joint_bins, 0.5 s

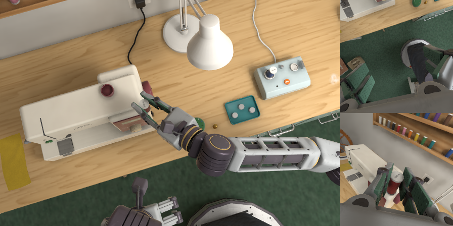R joints 76 8 -66 89 -152 57 47, 693 205 400, 77 53 -34, 57 -82 0, 25. L joints -9 133 37 110 137 -94 39, 430 270 482, 0 0 -100, 0 -100 0, 112. Torso joints 304. Camera 495 183 1201, 19 -4 -98, -29 -96 -2

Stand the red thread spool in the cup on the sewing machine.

135 100 125 80 132 108 116 35 128 128 128 128 128 128 128 255 128
